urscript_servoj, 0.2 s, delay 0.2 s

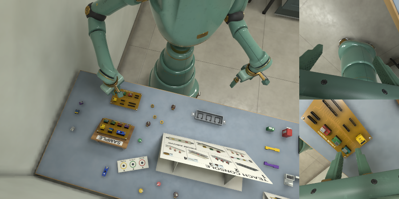R joints -40 32 27 114 75 -102 2, 153 -471 897, -3 3 -100, 37 -93 -4, 28. L joints 7 -2 -10 96 43 -126 54, 372 176 879, 0 0 -100, 0 -100 0, 110. Torso joints 488. Base. Camera 616 -485 1896, -32 15 -94, 41 91 0
servoj([-0.6996, 0.5662, 0.4714, 1.9930, 1.3054, -1.7828, 0.0362]) # right
rq_move(191) # right
servoj([0.1212, -0.0358, -0.1723, 1.6693, 0.7554, -2.1985, 0.9466]) # left
rq_move(0) # left
set_torso([0.488])
set_base([0.000, 0.000, 0.0000])

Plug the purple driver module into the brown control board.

servoj([-0.6844, 0.5388, 0.5576, 1.9257, 1.3343, -1.7980, 0.2224]) # right
set_base([0.000, 0.000, -0.0001])
